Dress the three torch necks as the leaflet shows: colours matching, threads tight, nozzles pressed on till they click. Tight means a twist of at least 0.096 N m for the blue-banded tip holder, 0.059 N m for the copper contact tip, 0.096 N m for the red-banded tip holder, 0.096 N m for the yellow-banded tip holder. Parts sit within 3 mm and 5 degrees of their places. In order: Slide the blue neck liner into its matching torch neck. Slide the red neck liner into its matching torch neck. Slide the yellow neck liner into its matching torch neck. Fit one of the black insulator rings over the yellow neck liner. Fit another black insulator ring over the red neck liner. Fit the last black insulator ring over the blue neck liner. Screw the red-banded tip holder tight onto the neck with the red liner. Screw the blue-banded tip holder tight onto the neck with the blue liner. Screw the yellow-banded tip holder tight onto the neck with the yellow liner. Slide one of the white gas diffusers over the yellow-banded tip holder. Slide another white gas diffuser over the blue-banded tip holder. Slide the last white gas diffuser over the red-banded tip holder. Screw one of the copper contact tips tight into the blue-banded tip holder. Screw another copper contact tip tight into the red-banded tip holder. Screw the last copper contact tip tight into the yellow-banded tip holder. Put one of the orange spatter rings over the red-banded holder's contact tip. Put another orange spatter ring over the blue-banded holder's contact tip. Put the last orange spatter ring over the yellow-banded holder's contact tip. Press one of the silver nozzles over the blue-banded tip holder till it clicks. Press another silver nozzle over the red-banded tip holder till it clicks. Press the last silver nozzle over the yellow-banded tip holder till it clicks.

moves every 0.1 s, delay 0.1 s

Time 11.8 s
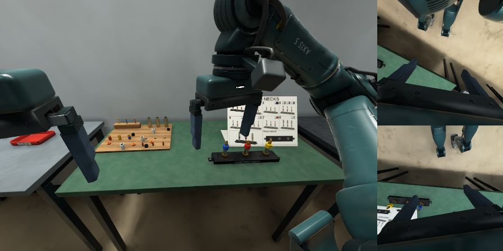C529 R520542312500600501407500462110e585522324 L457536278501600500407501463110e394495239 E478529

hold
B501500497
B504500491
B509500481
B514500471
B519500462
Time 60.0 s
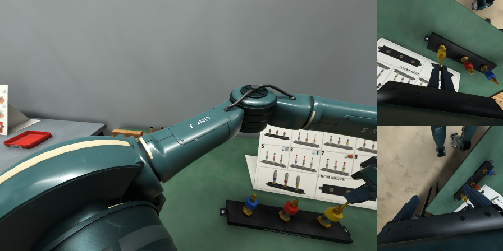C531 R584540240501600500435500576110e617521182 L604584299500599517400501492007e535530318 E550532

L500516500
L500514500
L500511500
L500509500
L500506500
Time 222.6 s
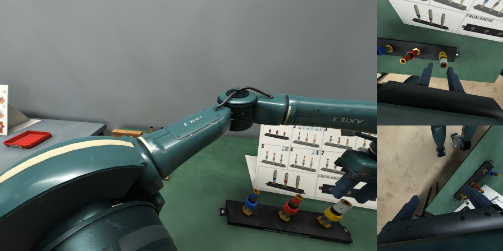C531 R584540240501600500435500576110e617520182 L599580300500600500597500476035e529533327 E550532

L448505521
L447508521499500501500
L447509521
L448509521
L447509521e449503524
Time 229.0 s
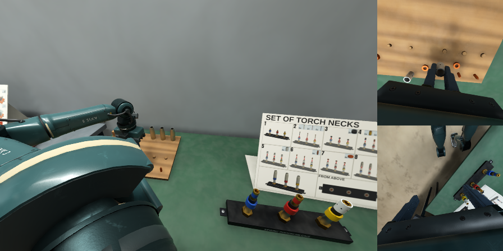C531 R584540240501600500435500576110e617520182 L440605365500600500597500476020e396546304 E550532

L521494489e502503505
L533491482e503501508
L540489477e505499513
L545487475e507499518
L546488475e512500525
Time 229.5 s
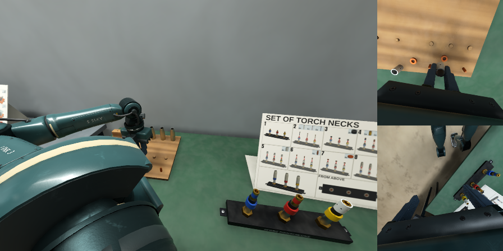C531 R584540240501600500435500576110e617520182 L452602358500600501597501476020e397546307 E550532

L547487475e514500529
L546487475e517500532
L546487474
L546487474
L546487474499500500500
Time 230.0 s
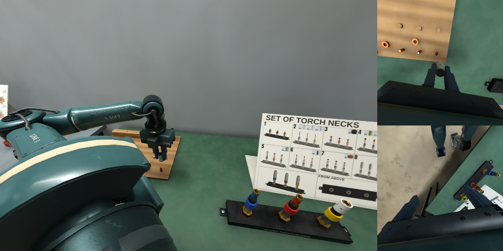C531 R584540240501600500435500576110e617520182 L479594344500600501597501476020e409546327 E550532

L546488475
L546488475
L546488475
L546487476
L546487476e559488528
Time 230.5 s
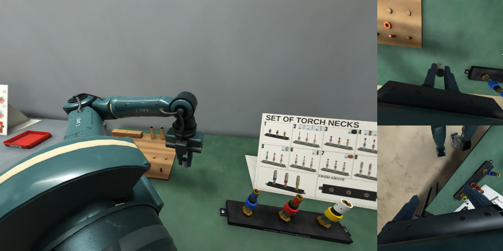C531 R584540240501600500435501576110e617520182 L502588332499600500597501476020e428543344 E550532

L546487476
L546487476
L547487475
L547488475
L547488475
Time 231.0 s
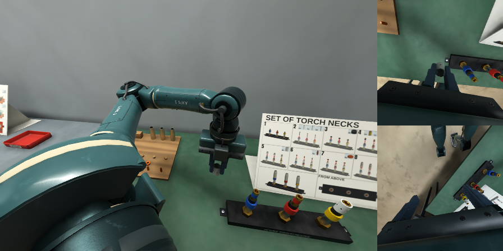C531 R584540240501600500435501576110e617521182 L526582319500600500597500476020e461537355 E550532

L545490476e556486493
L540496479
L532504484
L518510491
L506512497
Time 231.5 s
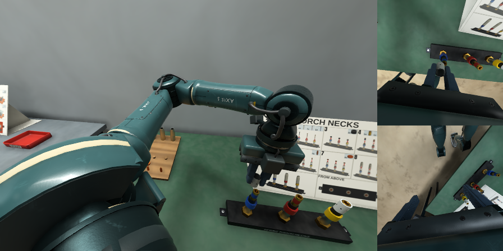C531 R584540240501600500435500576110e617521183 L548578307500600500597500476020e489532353 E550532

L500508500
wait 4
L500500500
hold
hold
L500503500
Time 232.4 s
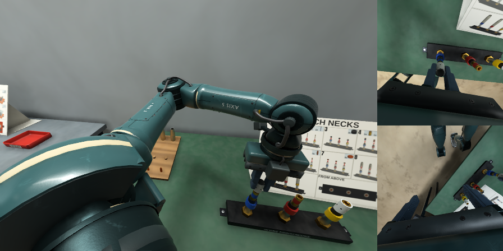C531 R584540240501600500435500576110e617521182 L550582306500600499597500476020e490534353 E550532

L500505500
L500506500
L500505500
L500504500
L500503500
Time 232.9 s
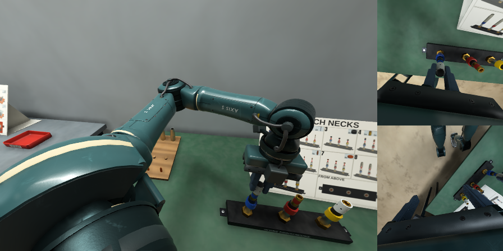C531 R584540240501600500435500576110e617521182 L550584306500600499597500476020e490535353 E550532

hold
hold
hold
L500505500
L500510500
L500513500
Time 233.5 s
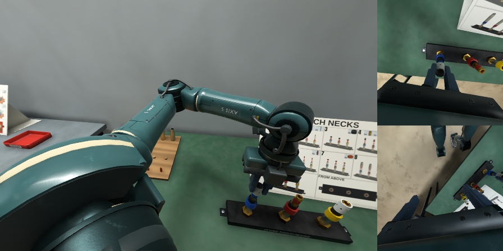C531 R584540240501600500435500576110e617521182 L550587306500600499597500476020e490536353 E550532

L500513500
L500511500
L500509500
L500506500
L500504500500500500516
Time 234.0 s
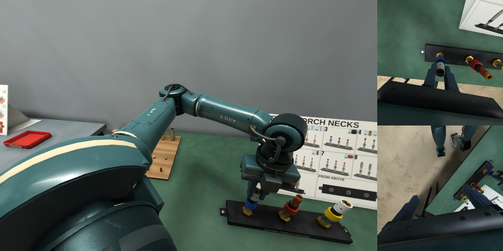C531 R584540240501600500435500576110e617521182 L550592306500600499597500476020e490539353 E550532

hold
hold
hold
hold
hold
L500488500
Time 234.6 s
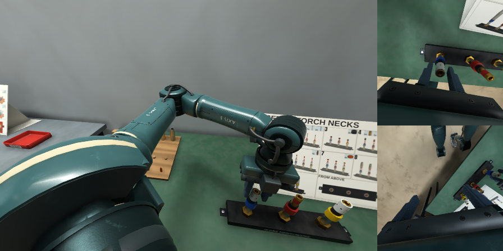C531 R584540240501600500435500576110e617521182 L550593306500600500597500476036e490539353 E550532

L498475501501499500500
L490465505
L479465510500498500500
L465479517
L454496522
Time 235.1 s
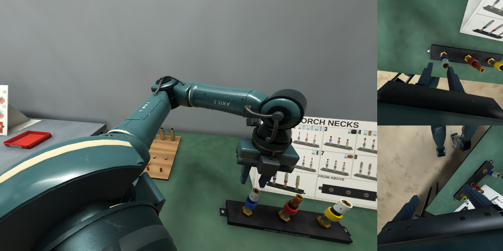C531 R584540240501600500435500576110e617521182 L544579309501600500598499478036e486534354 E550532

L449506525
L449509525500499501500
L450510524
L450510524500499501500
L449510523499499500500
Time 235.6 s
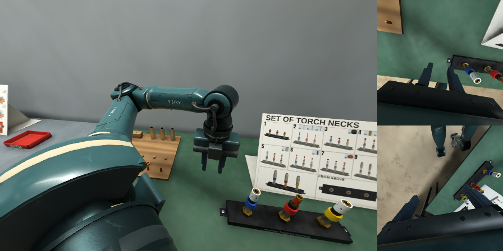C531 R584540240501600500435500576110e617521182 L518582322500600500598500479036e454538354 E550532

L449510522499499500500
L449510522500499500500
L449509521
L448509519500499501500e446510452
Re500502501 L447509519500498501500e452511448
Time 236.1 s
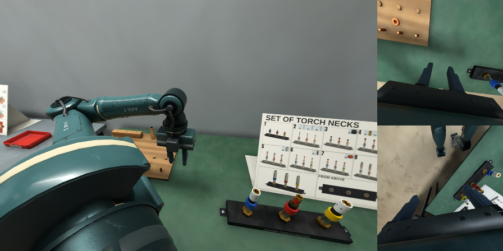C531 R584540240501600500435500576110e617521182 L490587334501600499598499481036e418544337 E550532

L448510518e458512446
L448510516501499500500
L447510515
L446510514500499501500
L446509513500499501500e484506452
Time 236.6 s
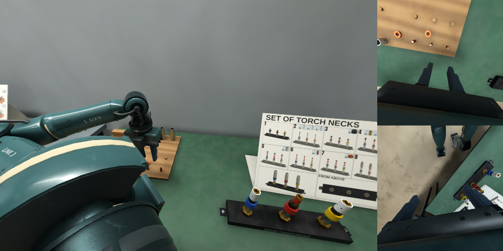C531 R584540240501600500435500576110e617521183 L462592342501600500599499483036e398548308 E550532

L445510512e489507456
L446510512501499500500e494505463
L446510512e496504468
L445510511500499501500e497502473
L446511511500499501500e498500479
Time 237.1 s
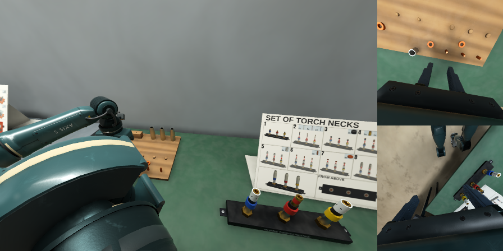C531 R584540240501600500435500576110e617521182 L433597348501600500599499485036e392552286 E550532

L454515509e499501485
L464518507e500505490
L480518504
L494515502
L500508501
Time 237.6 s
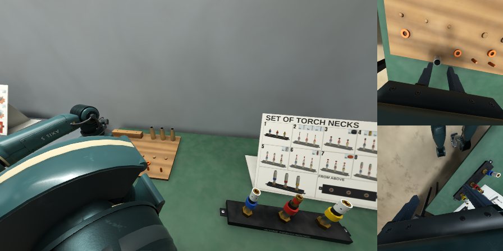C531 R584540240501600500435500576110e617521182 L414606351500600499599500486036e392553279 E550532

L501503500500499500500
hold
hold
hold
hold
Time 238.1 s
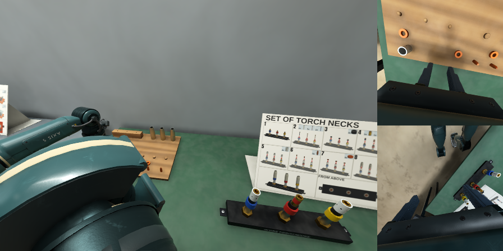C531 R584540240501600500435500576110e617521182 L414607351500600499599500487036e392553279 E550532

hold
L491496503
L480493507
L470490510
L465490511e500499504
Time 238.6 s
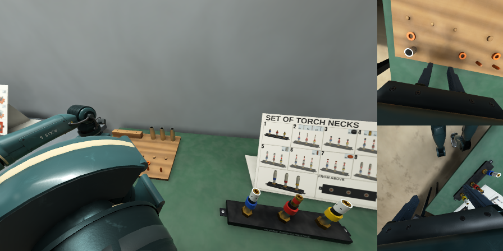C531 R584540240501600500435500576110e617521182 L407604354501600499599499487036e392552280 E550532

L467496510
L474505508500500501500
L485510505
L494510502
L500506500
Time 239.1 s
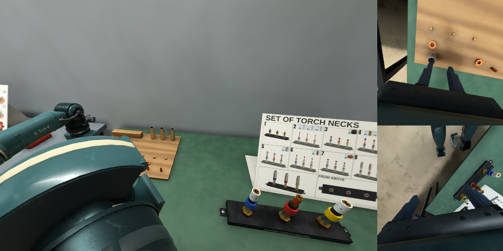C531 R584540240501600500435500576110e617521182 L396606357500600499599500487036e392552282 E550532

L500502500501500500500
hold
hold
hold
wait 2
L494494501
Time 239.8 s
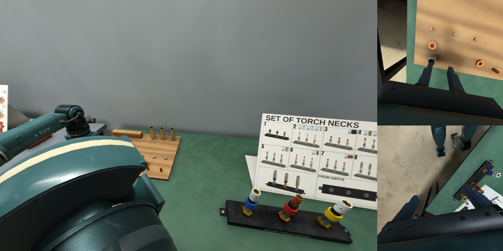C531 R584540240501600500435500576110e617521182 L396607357500600500599500487036e392553281 E550532

L488490503
L486494505
L487501505
L492506503
L497508501
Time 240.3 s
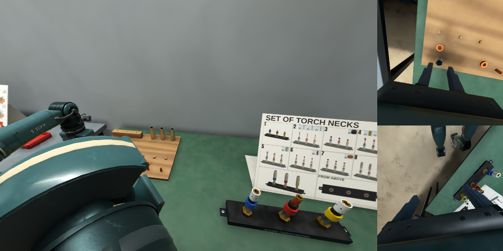C531 R584540240501600500435500576110e617521182 L390605359500600500599500487036e392551283 E550532

hold
L500502500
hold
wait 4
L501508500e501507500
L501517500
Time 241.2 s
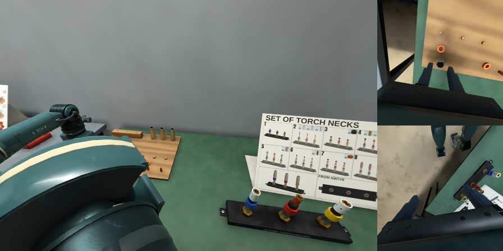C531 R584540240501600500435500576110e617521182 L390607359500600500599500487036e392553283 E550532

L500520500
L500518500
L501512500
L501508500
L500504500
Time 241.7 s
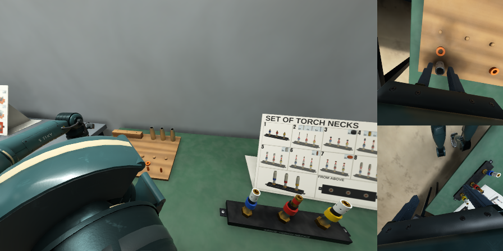C531 R584541240501600500435500576110e617521182 L390616359500600500599500487036e393555283 E550532

hold
hold
L500500500500500500474
hold
hold
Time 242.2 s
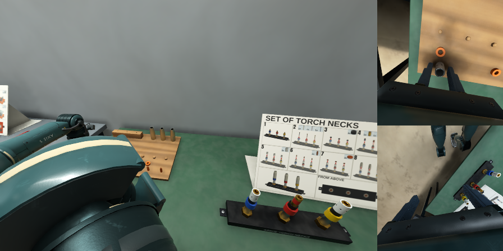C531 R584541240501600500435500576110e617521182 L390617359500600500599500487032e393556283 E550532

hold
hold
hold
L500498500
L500492500
L500486500
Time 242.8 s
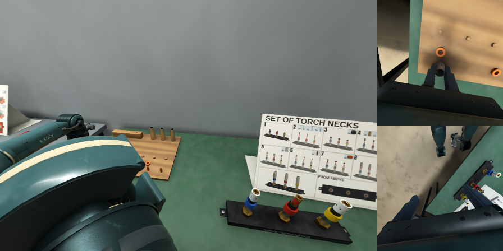C531 R584541240501600500435500576110e617521182 L390616359500600500599500487020e393556283 E550532

L500480500e499495499
L500477500e499494500
L500481500e499495500
L499487500e500497500
L500494500
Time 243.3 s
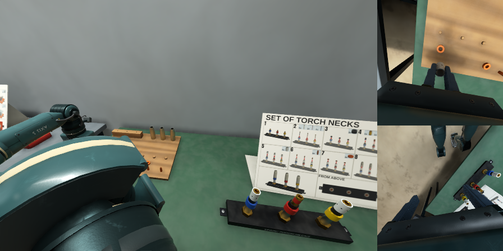C531 R584540240501600500435500576110e617520183 L390605359500600500599500487020e392551283 E550532

hold
hold
hold
L512498497
L526496494
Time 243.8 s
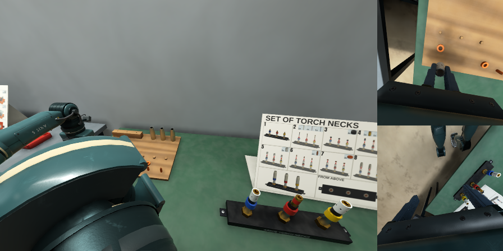C531 R584541240501600500435500576110e617521182 L391605359500600500599500487020e392552283 E550532

L540493492
L549492490e500501499
L554491489e500502501
L556491488e500500505
L557491488e501499512
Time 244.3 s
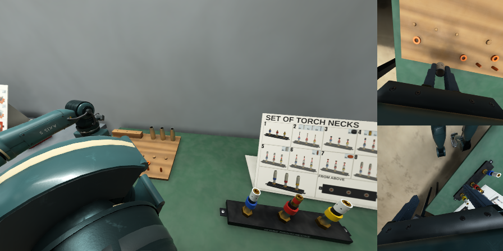C531 R584540240501600500435501576110e617521183 L414601354499600500599501487020e392551282 E550532

L557491488e501501516
L557491489e502500522
L557491489e503497528
L556491488e507498535
L556491488e509499539
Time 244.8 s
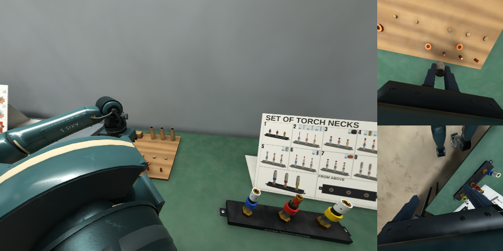C531 R584540240501600500435500576110e617521183 L441597349499600500599501487020e393551292 E550532

L555491488
L555491486
L555491485
L555491485
L554492485
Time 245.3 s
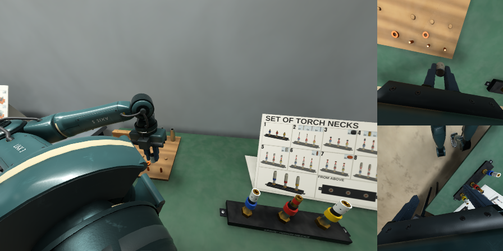C531 R584541240501600500435500576110e617521182 L471593342499600500599501486020e401548315 E550532

L554492484
L553491483
L553491482
L553491482
L554491481
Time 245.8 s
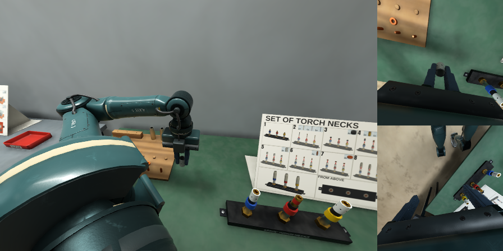C531 R584541240501600500435500576110e617521182 L499588334499600500599501486020e425543343 E550532

L554491480e566489526
L552492479e565488518
L553491479e566486511
L553491479
L553491478
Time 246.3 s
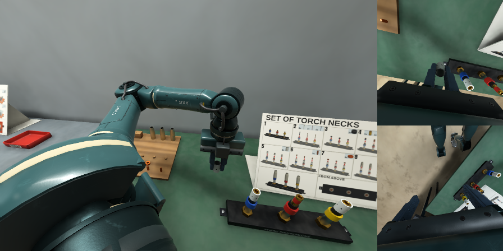C531 R584540240501600500435501576110e617521183 L528583323500600500599500486020e460537355 E550532

L553492478
L553492479
L554491479501500499500
L554491479
L552493479
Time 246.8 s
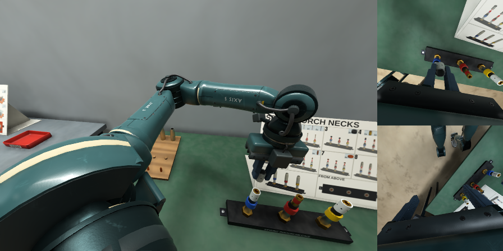C531 R584540240501600500435501576110e617521183 L555578311499600500599501486020e493532352 E550532

L547499481
L538505485
L522511492
L508513498
L501510501
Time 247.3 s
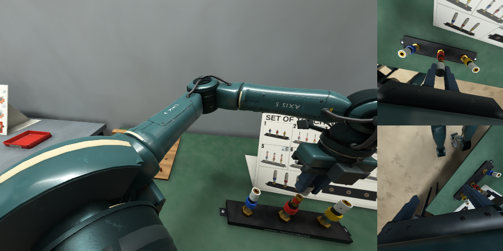C531 R584540240501600500435500576110e617521183 L577580302500600500599500486020e513532342 E550532

L499504501
hold
hold
hold
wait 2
L500503500
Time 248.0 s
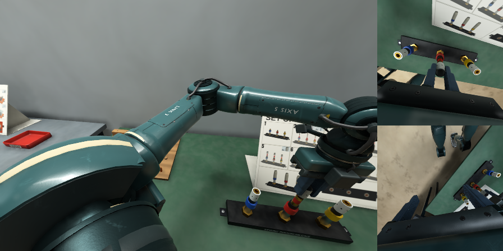C531 R584540240501600500435500576110e617521183 L577581302500600500599500486020e513533342 E550532

L500505500
L500506500
L500505500
L500505500
hold
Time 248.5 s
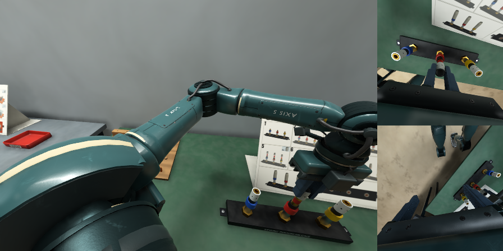C531 R584540240501600500435500576110e617521183 L577584302500600500599500486020e513534342 E550532

L500501500
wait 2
L500506500
L500511500
L500514500e501503500
L500513500
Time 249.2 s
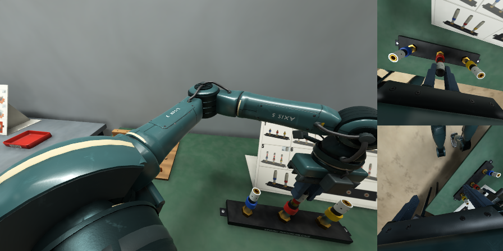C531 R584540240501600500435500576110e617521183 L577587302500600500599500486020e513535342 E550532

L500511500
L499509500
L499506500
L500504500500500500515
hold
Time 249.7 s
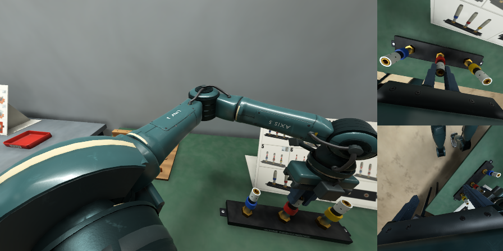C531 R584540240501600500435500576110e617521182 L577592302500600500599500486020e513537343 E550532

hold
hold
hold
hold
L500488500
L498475501
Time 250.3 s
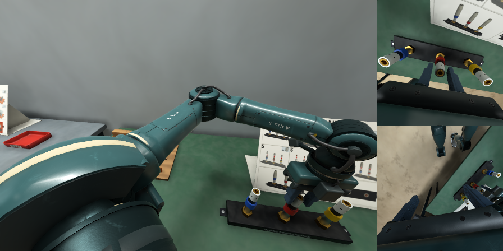C531 R584540240501600500435500576110e617521182 L577593302500600500599500486035e513537343 E550532

L489465504
L477465508
L462479514
L452496518500500501489
L447507520
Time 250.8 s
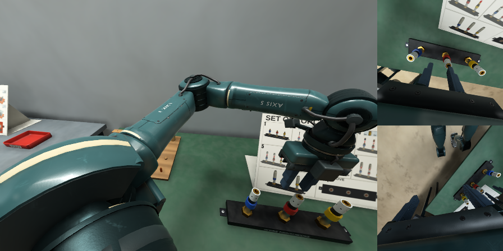C531 R584540240501600500435500576110e617521183 L568578306501600500599499486035e504531347 E550532

L446510520
L446510520499500500500
L446510519
L446510519
L447511519
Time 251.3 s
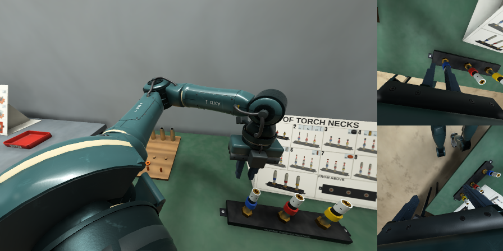C531 R584540240501600500435500576110e617521182 L537583317501600500599499486024e469537356 E550532

L448511520
L447510520
L447510519
L447510519
L448510520
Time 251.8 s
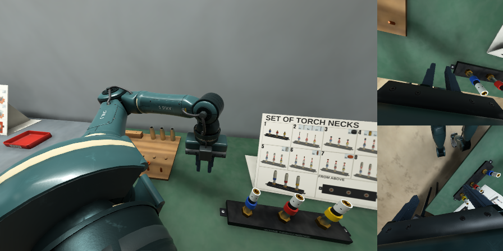C531 R584540240501600500435500576110e617521182 L512588327501600500599499486024e441541351 E550532

L448510520
L448510520e444508452
L448509520e451510449
L448509520e459510448
L449510520e466508449
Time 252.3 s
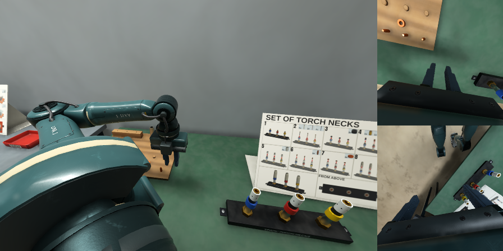C531 R584540240501600500435500576110e617520183 L481593338501600500599500487024e405547322 E550532

L448511520
L448511520
L448510521e484503459
L449511520e489503466
L456515518e493502475
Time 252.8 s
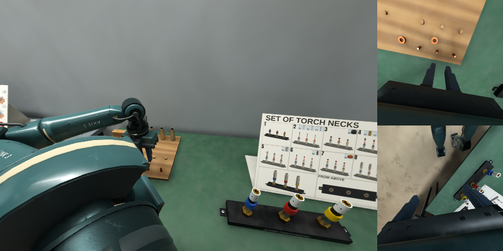C531 R584541240501600500435500576110e617521182 L456599347500600500599500487024e396549303 E550532

L465518514e495501482
L480518508e498501491
L493515503500500500500
L500509501
hold
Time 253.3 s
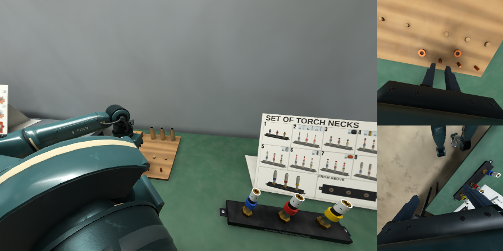C531 R584540240501600500435500576110e617521182 L441607353500600500599500487024e394550295 E550532

hold
hold
hold
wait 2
L500506500
L500512500
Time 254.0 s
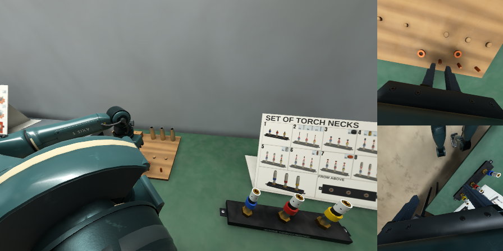C531 R584541240501600500435500576110e617521182 L441608353500600500599500487024e394550295 E550532

L500516500
L500516499
L500514499
L500511500
L500507500e500503500
